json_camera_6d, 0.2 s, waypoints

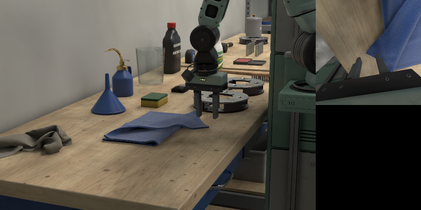R 142 24 1515, 6 95 31, -88 -10 46, 40. Camera 432, -2 -97 -24
{"arm": {"position": [0.142, 0.024, 1.515], "rotation": [-0.463, 0.299, -0.834, -0.885, -0.096, 0.456], "gripper": 0.040}}

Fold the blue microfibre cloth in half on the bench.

{"arm": {"position": [0.142, 0.050, 1.520], "rotation": [-0.453, 0.294, -0.842, -0.890, -0.091, 0.448], "gripper": 0.034}}
